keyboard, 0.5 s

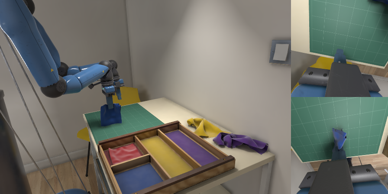R -225 379 1050, 0 100 0, 44 0 -90, 3. L -205 406 1285, 14 99 -10, -91 8 -41, 0. Base. Camera 1286, -2 31 95, 100 7 0

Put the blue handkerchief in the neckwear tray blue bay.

R> d13 r30 s30 i2 e2 l3 x3
